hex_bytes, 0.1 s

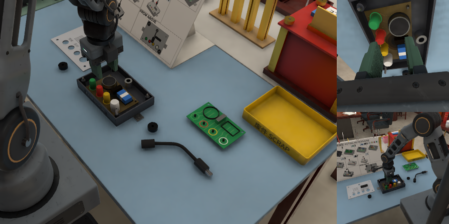R -142 695 762, 0 100 1, 76 -1 65, 38. Base. Camera 787, 3 75 66, 100 -4 0

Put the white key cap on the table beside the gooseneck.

7037A381F80080080097E800800800
